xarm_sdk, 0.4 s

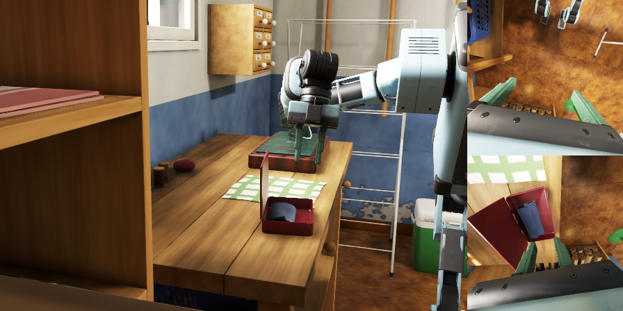R 341 -479 152, 29 -4 -96, -13 99 -8, 34. L 432 -14 260, 0 0 -100, 0 100 0, 110. Camera 1416 -333 405, -93 -28 -23, -29 96 1
right.set_servo_cartesian([341.5, -479.4, 151.6, -175.3, 16.5, -171.0])
right.set_gripper_position(262)
left.set_servo_cartesian([431.7, -14.1, 259.8, 180.0, 0.0, -179.9])
left.set_gripper_position(850)

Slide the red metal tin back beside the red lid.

right.set_servo_cartesian([347.2, -460.7, 85.9, -180.3, 6.9, -172.5])
right.set_gripper_position(239)
left.set_servo_cartesian([431.8, -14.3, 259.8, 180.0, -0.1, -179.9])
